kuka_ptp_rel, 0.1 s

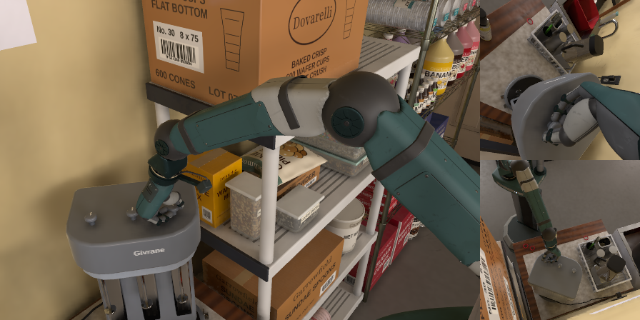R joints -53 45 74 38 -73, 479 517 1220, 55 -22 -80, -34 82 -46, 15, tips 17 13 125, 21 42 116, 4 45 115. Torso joints 891. Camera -261 407 1807, 85 -6 -52, -8 -100 0

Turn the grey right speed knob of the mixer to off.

GRIP(0.7)
